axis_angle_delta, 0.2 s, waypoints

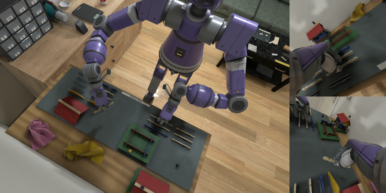R 451 -236 92, 5 5 -100, 66 75 7, 0, tips 14 38 125, 24 50 126, 6 54 125, -10 42 56. L 342 75 45, 7 0 -100, -100 -1 -7, 13, tips 15 -33 124, 24 -61 126, 6 -61 125, -10 -40 66. Base. Camera 739 54 970, -46 -13 -88, -45 89 11

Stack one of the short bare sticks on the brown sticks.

right position: 3.6 10.9 0.7; rotation: 0.00 -0.01 1.00 22.6; thumb: 0.3 1.6 -0.5; index: -0.1 -0.3 -0.2; middle: -0.1 -0.4 -0.2; ring: 0.0 0.0 0.1
left position: 0.0 -0.1 0.0; rotation: 0.23 0.49 -0.84 0.2; gripper: 1.3; thumb: 0.0 0.1 0.0; index: 0.0 0.0 0.0; middle: 0.0 0.0 0.0; ring: 0.0 0.0 0.0
base: -0.1 0.0 0.0
